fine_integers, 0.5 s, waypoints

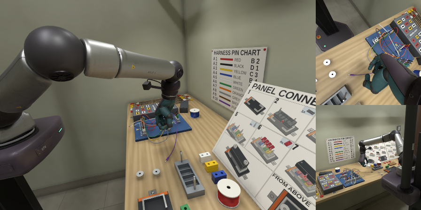R 572 18 96, 3 -48 -88, -38 81 -45, 5, tips 18 32 106, 18 62 108, 6 44 74, -10 40 66, -21 39 59. Base. Camera 482 -495 405, 13 93 -35, 98 -18 -12
57223,1791,9585,5960,-29243,7501,537,1788,3244,10648,1799,6197,10793,607,4366,7392,-971,3996,6620,-2123,3918,5950,0,0,0

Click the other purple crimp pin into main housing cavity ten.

56385,-1718,4805,10989,-27332,2579,534,1768,3179,10634,1795,6200,10788,652,4367,7465,-967,3993,6548,-2104,3917,5965,-2,2,0
